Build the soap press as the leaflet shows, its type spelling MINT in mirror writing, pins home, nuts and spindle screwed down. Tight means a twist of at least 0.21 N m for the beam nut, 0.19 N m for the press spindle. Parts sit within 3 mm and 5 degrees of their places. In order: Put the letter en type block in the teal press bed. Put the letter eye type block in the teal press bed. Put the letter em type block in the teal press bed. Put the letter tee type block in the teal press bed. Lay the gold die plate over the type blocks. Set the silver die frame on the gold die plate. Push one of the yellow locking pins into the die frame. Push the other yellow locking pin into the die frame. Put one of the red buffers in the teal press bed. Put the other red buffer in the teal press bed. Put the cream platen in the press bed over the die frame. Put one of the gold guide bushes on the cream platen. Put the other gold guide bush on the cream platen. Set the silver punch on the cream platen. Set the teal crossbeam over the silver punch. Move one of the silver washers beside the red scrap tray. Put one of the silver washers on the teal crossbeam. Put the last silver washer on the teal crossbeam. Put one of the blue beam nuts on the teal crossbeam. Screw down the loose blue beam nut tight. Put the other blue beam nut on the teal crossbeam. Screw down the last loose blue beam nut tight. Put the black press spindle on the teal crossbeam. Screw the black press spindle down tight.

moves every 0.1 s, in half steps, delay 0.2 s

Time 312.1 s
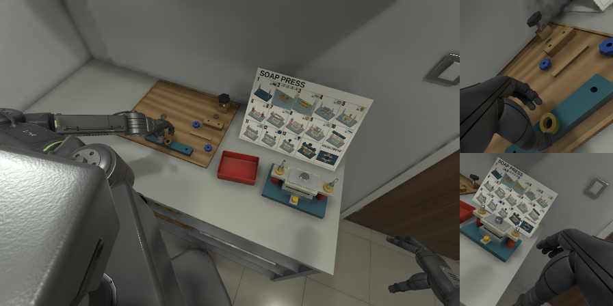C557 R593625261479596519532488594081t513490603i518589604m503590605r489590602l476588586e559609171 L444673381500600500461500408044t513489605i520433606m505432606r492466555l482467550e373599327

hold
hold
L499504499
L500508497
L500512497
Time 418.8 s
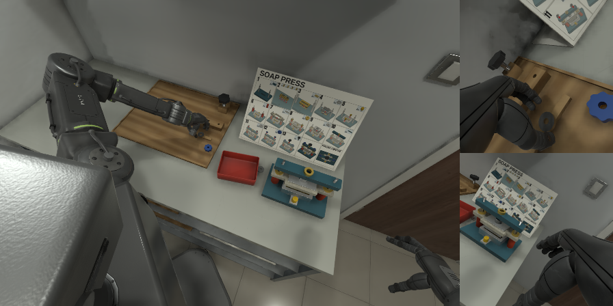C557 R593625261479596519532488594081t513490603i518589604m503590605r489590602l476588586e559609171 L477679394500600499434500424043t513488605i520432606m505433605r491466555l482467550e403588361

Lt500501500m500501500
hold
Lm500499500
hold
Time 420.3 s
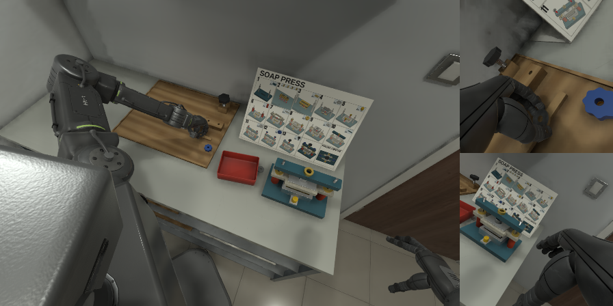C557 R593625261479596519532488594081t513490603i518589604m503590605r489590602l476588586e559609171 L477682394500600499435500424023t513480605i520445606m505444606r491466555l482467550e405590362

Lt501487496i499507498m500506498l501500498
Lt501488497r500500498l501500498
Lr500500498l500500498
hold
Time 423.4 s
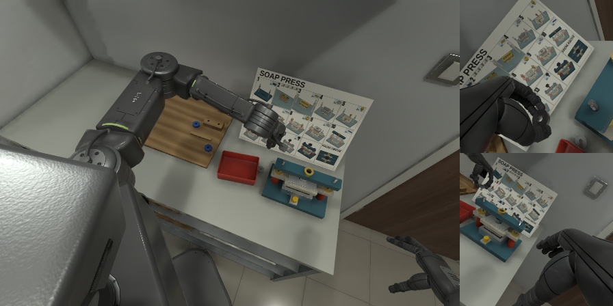C557 R593625261479596519532488594081t513490603i518589604m503590605r489590602l476588586e559610171 L544641352499600499432499427021t513478604i520446605m505444605r492465547l482465543e460590370

L622480425500518497500e622446428
L621484418500520497500e615472424
L619490414500520497500e609496421
L614500414500522497500e602512419
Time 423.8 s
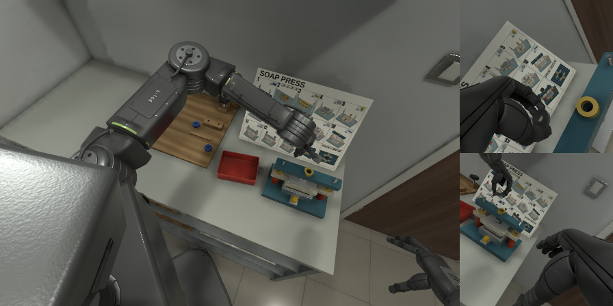C557 R593625261479596519532488594081t513490603i518589604m503590605r489590602l476588586e559610171 L564638342499600500426499432021t513478604i520446605m505444605r492464547l482465543e481579361

L600510419500522497500e588522424
L581518431500520497500e568526435
L553526452500514497500e545526454
L529530472499510499500
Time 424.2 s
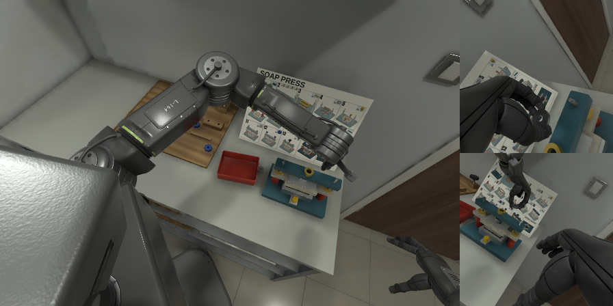C557 R593625261479596519532488594081t513490603i518589604m503590605r489590602l476588586e559610171 L583637328499600501419500441021t513478604i520446605m505444605r492464547l482465543e497578348

L512524489
hold
hold
hold
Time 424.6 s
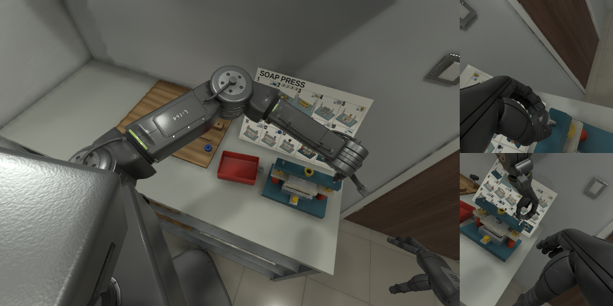C557 R593625261479596519532488594081t513490603i518589604m503590605r489590602l476588586e559610170 L590641322499600501416500446021t513478604i520446605m505444605r492464547l482465543e502581342

L497500500500500497500
hold
hold
hold
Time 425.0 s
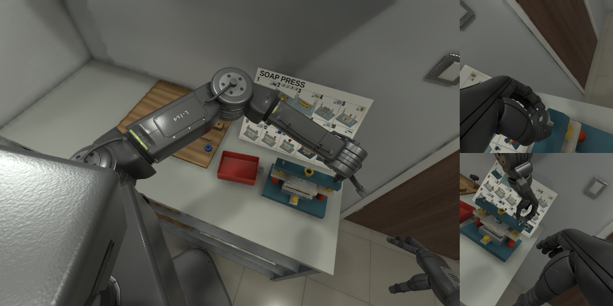C557 R593625261479596519532488594081t513490603i518589604m503590605r489590602l476588586e559610170 L590642322500600501415500447021t513478604i520446605m505444605r492464547l482465543e503582342

hold
L496500501
L497502500
L497504500
L497506500
hold
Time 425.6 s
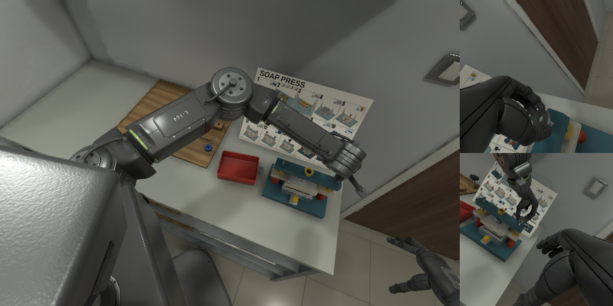C557 R593625261479596519532488594081t513490603i518589604m503590605r489590602l476588586e559610170 L590642322500600501415501447021t513478604i520446605m505444605r492464547l482465543e503582343

L497504500
hold
L497504500
hold
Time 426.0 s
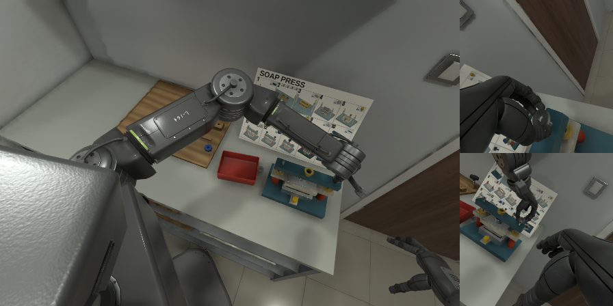C557 R593625261479596519532488594081t513490603i518589604m503590605r489590602l476588586e559610170 L590643322500600501415501447021t513478604i520446605m505444605r492464547l482465543e503583342

L497504500
L497504500
hold
L497504500
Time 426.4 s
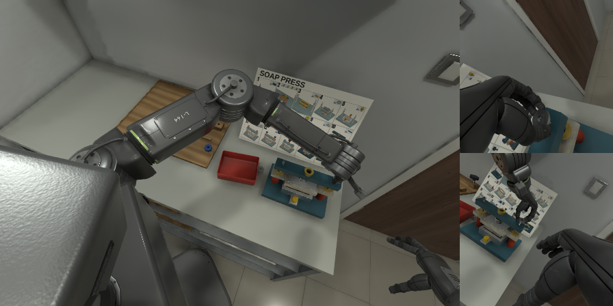C557 R593625261479596519532488594081t513490603i518589604m503590605r489590602l476588586e559610170 L590644322500600501415501447021t513478604i520446605m505444605r492464547l482465543e503583342

L497498500
hold
hold
hold
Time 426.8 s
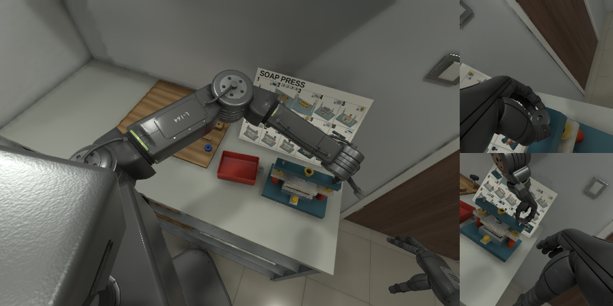C557 R593625261479596519532488594081t513490603i518589604m503590605r489590602l476588586e559610171 L590644322500600501415501447021t513478604i520446605m505444605r492464547l482465543e503583342

hold
hold
hold
L496500501
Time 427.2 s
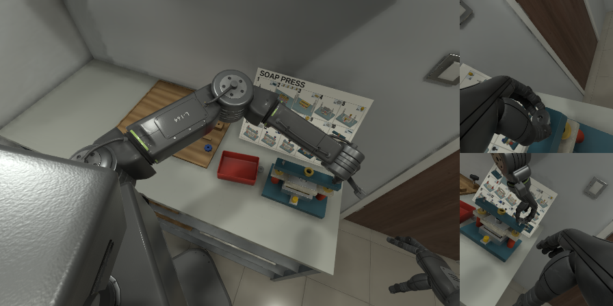C557 R593625261479596519532488594081t513490603i518589604m503590605r489590602l476588586e559610171 L590644322500600501415501447021t513478604i520446605m505444605r492464547l482465543e503583342

hold
L496502501
hold
L496504501
hold
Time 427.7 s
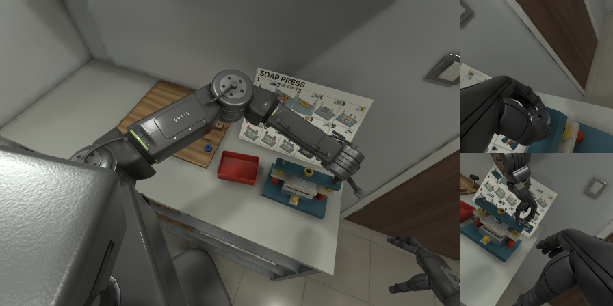C557 R593625261479596519532488594081t513490603i518589604m503590605r489590602l476588586e559610170 L590644322500600501415501447021t513478604i520446605m505444605r492464547l482465543e503583342

L496504501
L497504500
L497506500
L497508500t500487497m500505499
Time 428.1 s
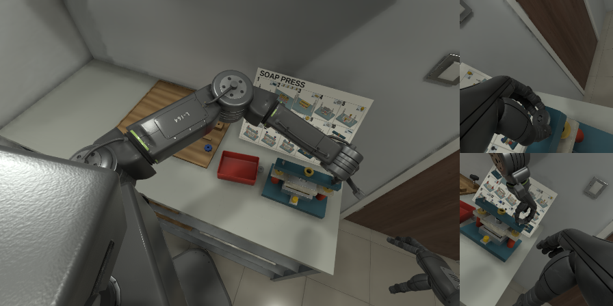C557 R593625261479596519532488594081t513490603i518589604m503590605r489590602l476588586e559610170 L590645322500600501415501447021t513478604i520446605m505444605r492464547l482465543e503584343

L497508500
L497510500
L497510500
L496510501
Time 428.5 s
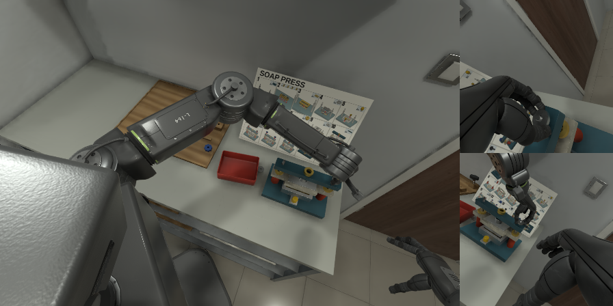C557 R593625261479596519532488594081t513490603i518589604m503590605r489590602l476588586e559610170 L590647322500600501415501447021t512478604i520446605m505444606r492464547l482465543e503585342

hold
L496498501
hold
hold
hold
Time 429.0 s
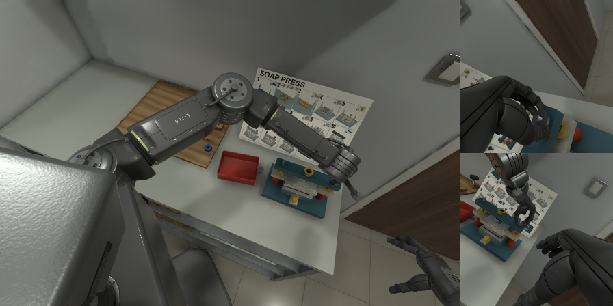C557 R593625261479596519532488594081t513490603i518589604m503590605r489590602l476588586e559610170 L590647322500600501415501447021t512478604i520445605m505444606r492464547l482465543e503585342

Lt503488497m500506498
hold
Lt502491498i499505499m500505499
Lt499497500i500502500m500501500
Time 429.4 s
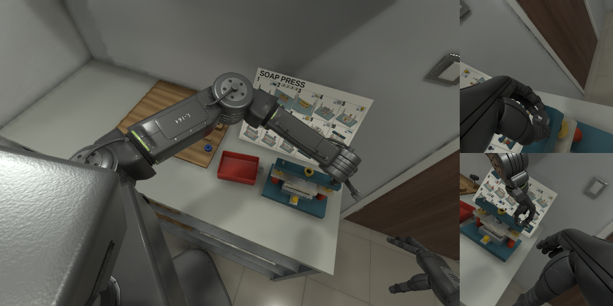C557 R593625261479596519532488594081t513490603i518589604m503590605r489590602l476588586e559610171 L590647322500600501415501447021t512478605i520446605m505444606r492464547l482465543e503585342

Lt499500500i500499500m500499500
Lt499501500i500499500m500498500
Lt500501500i500498500m500498500
L496498501t500502500i500498500m500497500
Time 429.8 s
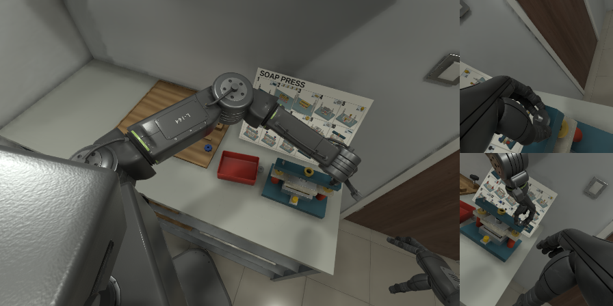C557 R593625261479596519532488594081t513490603i518589604m503590605r489590602l476588586e559610170 L590647322500600501415501447023t513479605i521445606m505443606r492464547l482465543e503585342

Lt500506500i500493500m500493500r500500501l500500501
Lr500502503l500501503
Lt500503499m500497499r500502505
L497498500r500501503l501501504
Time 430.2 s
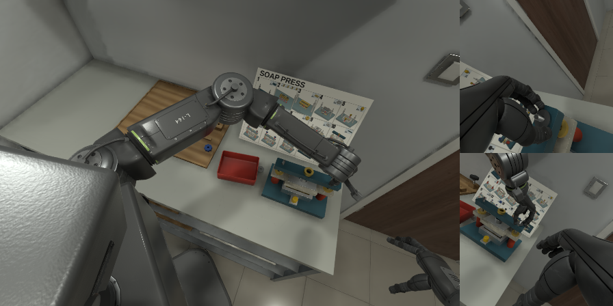C557 R593625261479596519532488594081t513490603i518589604m503590605r489590602l476588586e559610170 L590647322500600501415501447029t512482605i521441606m505439606r492464547l482465543e503585342

Li499499500l500500503
Lr500500502
hold
L496496501l500500501
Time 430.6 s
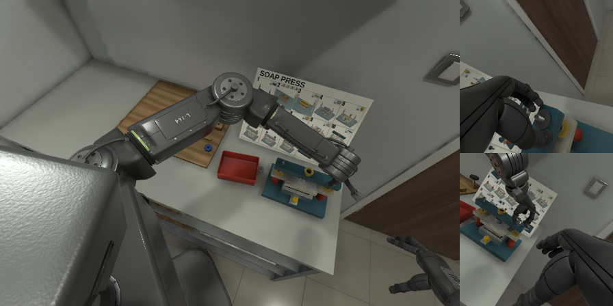C557 R593625261479596519532488594081t513490603i518589604m503590605r489590602l476588586e559610170 L590647322500600501415501447036t512485604i520436606m505436605r492466552l482466548e503585342

L496494501r500500502
L496486501r500500502l501501502
L496478501
L497470500
L497466500
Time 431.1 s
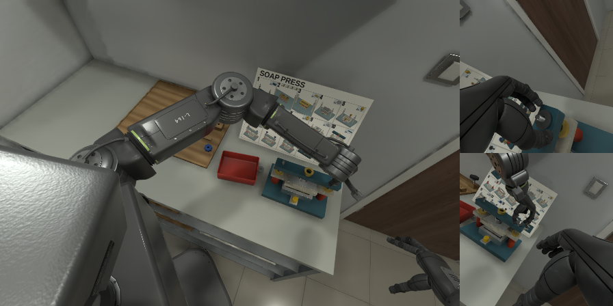C557 R593625261479596519532488594081t513490603i518589604m503590605r489590602l476588586e559610170 L590647322500600501415501447036t512485604i520436606m505436605r492466554l482467549e503585343

L497466500
L496470501
hold
hold
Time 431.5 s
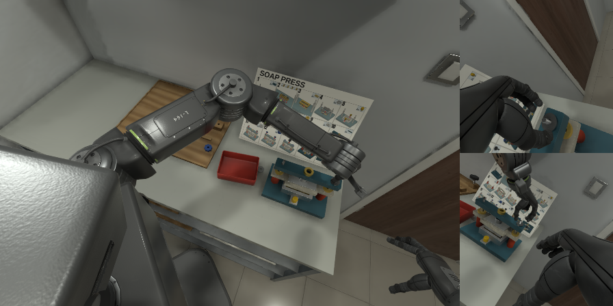C557 R593625261479596519532488594081t513490603i518589604m503590605r489590602l476588586e559610170 L590642322500600501415501447036t512485604i520436606m505436605r492466555l482467550e502583343

hold
hold
L499498501
hold
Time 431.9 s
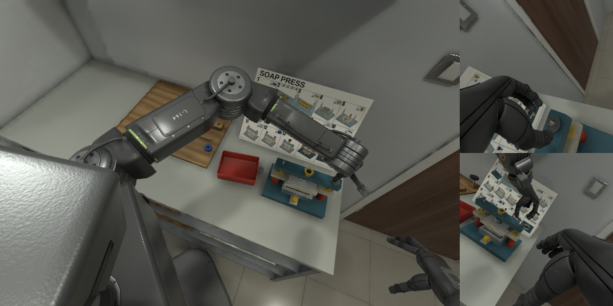C557 R593625261479596519532488594081t513490603i518589604m503590605r489590602l476588586e559610170 L590640322500600501415501447036t512485604i520436606m505436605r492466555l482467550e502582343

hold
Lt500503501i499496500m500505498
Lt500511502i497487501m499515489
Lt500520501i495480500m499525474
Lt500521498i495480497m500521467
Lt500515497i496488497m501510474
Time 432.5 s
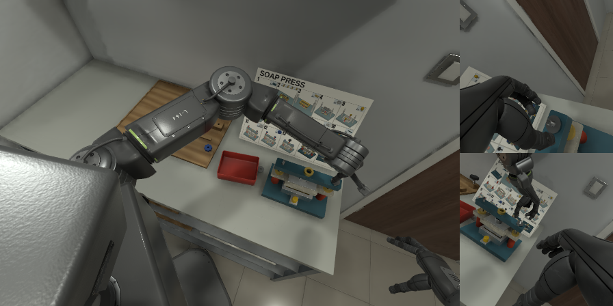C557 R593625261479596519532488594081t513490603i518589604m503590605r489590602l476588586e559610170 L590640322500600501415501447042t512492606i518427607m504448598r492466555l482467550e502582343

Lm501503484
hold
Lm500500496
hold
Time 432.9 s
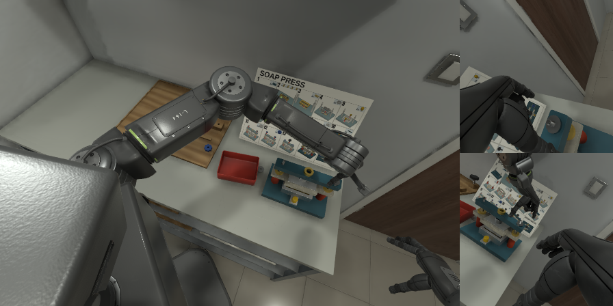C557 R593625261479596519532488594081t513490603i518589604m503590605r489590602l476588586e559610170 L590640322500600501415501447060t512510603i513411604m505463565r492466555l482467550e502582343

L493496504
L483490517503506500500
L468482536506512500500
L446484565509520497500e443484557
L424494589511524497500t501492501i500503501e419490574
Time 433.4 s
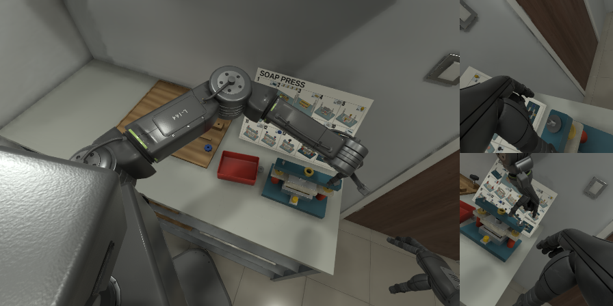C557 R593625261479596519532488594081t513490603i518589604m503590605r489590602l476588586e559610170 L590639323500600501415501447061t512511603i513411604m505463563r492466555l482467550e502582344

L410512605513524496500t501489499i500508501e398498584
L404526611513520496500t500491497i500511497e395508578
L400542607513510496500t500494494i500506497e397516568
L396552597513500496500t500496495i500505494
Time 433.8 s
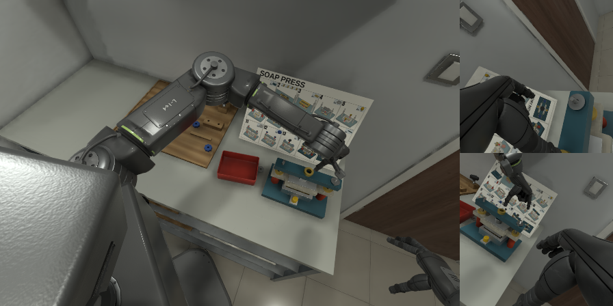C557 R593625261479596519532488594081t513490603i518589604m503590605r489590602l476588586e559610171 L581638334502600507410505457052t513504604i513415605m505463563r492466555l482467550e490580354

L391564582514486498500t500496500i500504499m500500499l500500499
L389574569514476498500t500492500i500509498m500500497r500500498l500500498
L394586554514466498500t498500499i500500498m500501500r500500501l500499500
L404598539511464497500t499502498m500500501r500500501l500500501
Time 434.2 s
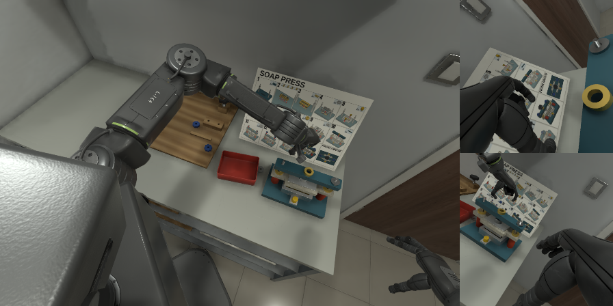C557 R593625261479596519532488594081t513490603i518589604m503590605r489590602l476588586e559610171 L565645351505599514409510460041t513497598i513425600m505463562r492466555l482467550e474583365

L426604524510470499500t500504499e486554505
L447604511510478499500e506552497
L469592505507486499500e516544493
L482576501e517540492
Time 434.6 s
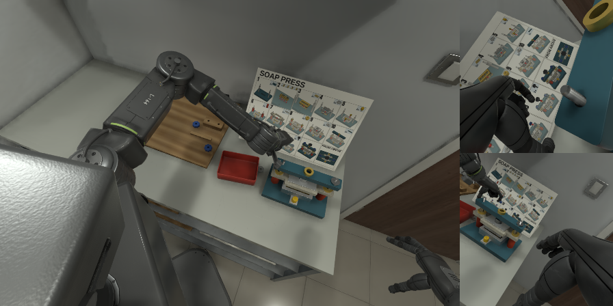C557 R593625261479596519532488594081t513490603i518589604m503590605r489590602l476588586e559610171 L550660359504598521417515446040t512496598i513425598m505463562r492466556l482467550e466591368

L492556500e517530492
L496542498
L497526500
hold
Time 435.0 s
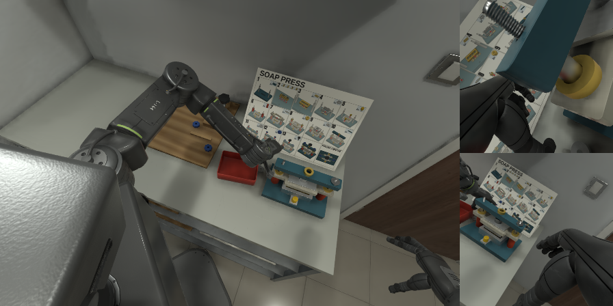C557 R593625261479596519532488594081t513490603i518589604m503590605r489590602l476588586e559610171 L547673359503597524421517441040t513497598i513425598m505463562r492466556l482467550e468597367

L499504499
hold
hold
L497508497501492499500
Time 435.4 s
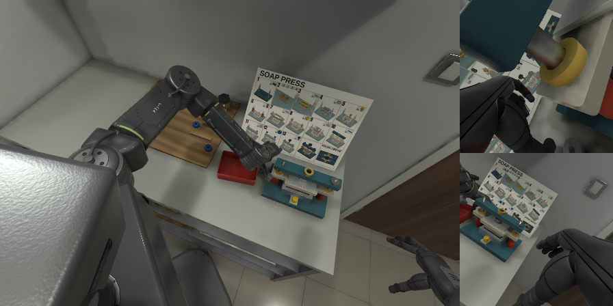C557 R593625261479596519532488594081t513490603i518589604m503590605r489590602l476588586e559610171 L546676360503597524421517441040t513497598i513425598m505463562r492466556l482467550e469599367

L494518497503486497500
L494526497503486497500
L496528496
L497526497
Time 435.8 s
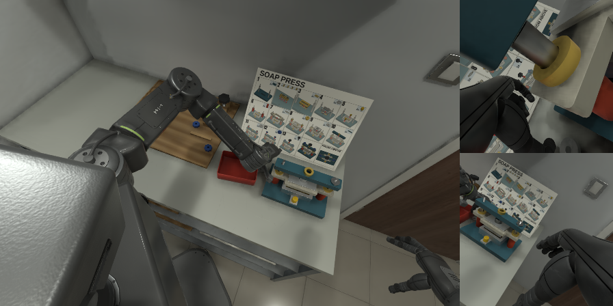C557 R593625261479596519532488594081t513490603i518589604m503590605r489590602l476588586e559610171 L546678359502597525424518438040t513497598i513425598m505463562r492466556l482467550e470600366

L499522499
L499516499
L497512497
hold
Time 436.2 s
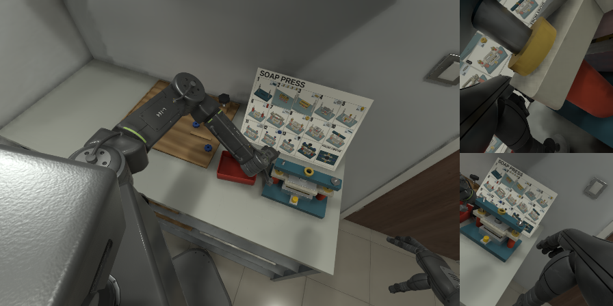C557 R593625261479596519532488594081t513490603i518589604m503590605r489590602l476588586e559610171 L546682359502597525425519436040t513497598i513425598m505463562r492466556l482467550e471603365

hold
L497500500
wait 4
L497500503
hold
hold
hold
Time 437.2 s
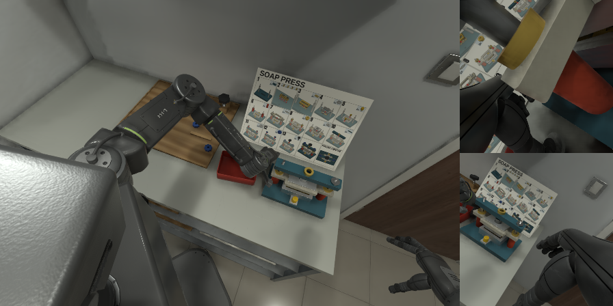C557 R593625261479596519532488594081t513490603i518589604m503590605r489590602l476588586e559610171 L546683359502597525425518436040t513497598i513425598m505463562r492466556l482467550e472604365

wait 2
L499502501
hold
L499504501
L497504500
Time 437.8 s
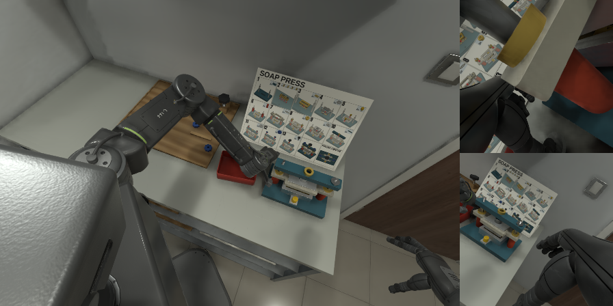C557 R593625261479596519532488594081t513490603i518589604m503590605r489590602l476588586e559610171 L546684359502597525425518436040t513497598i513425598m505463562r492466556l482467550e472604365

hold
L497504500
Lt500501500
L499504501501502499500
L503502503501506499500
L506502506501512499500
L510502510500518500500
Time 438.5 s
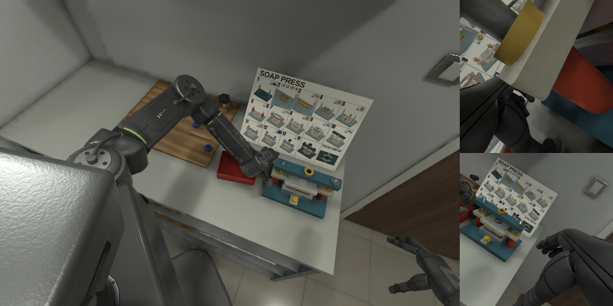C557 R593625261479596519532488594081t513490603i518589604m503590605r489590602l476588586e559610171 L546684359502597525425518436040t512497597i513425598m505463562r492466556l482467550e472604365

L512502513500522500500
L517502515501526499500
L518502516501528499500
L519502515501532499500
